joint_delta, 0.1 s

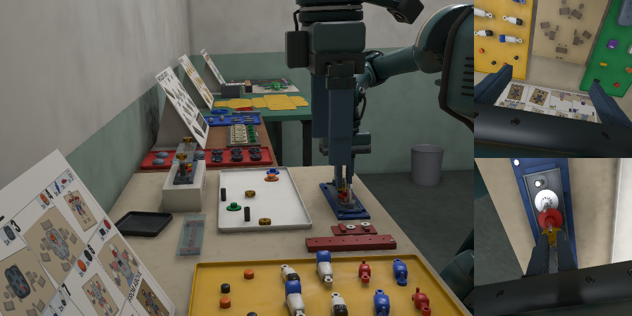R joints 56 69 -77 138 -112 86 -26, 287 -239 54, 0 0 -100, 100 7 0, 12. L joints -25 124 31 98 121 -87 24, 426 376 305, 0 0 -100, 0 100 0, 110. Torso joints 384. Base. Camera 514 904 429, 2 -97 -26, -100 -1 -4

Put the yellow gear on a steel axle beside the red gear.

R496499497497494497499488 B500500500
